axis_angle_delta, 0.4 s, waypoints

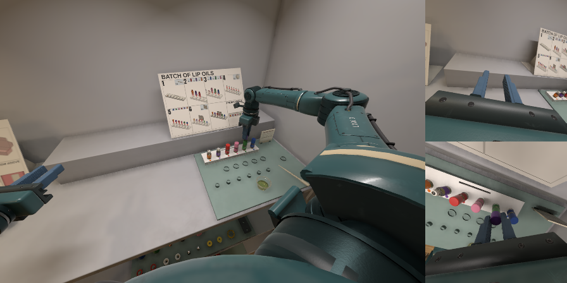R 462 -545 121, 0 0 -100, 25 -97 0, 21. L 562 141 244, 86 -50 -14, -50 -86 0, 32. Base. Head -37 38. Camera 98 -53 536, 63 -48 -61, -61 -79 0

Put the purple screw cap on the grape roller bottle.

right position: 1.4 4.6 0.2; rotation: 0.00 0.00 1.00 52.8; gripper: 1.3
left position: 0.0 0.0 0.0
base: 0.0 0.0 0.0
head: 0.1 0.0
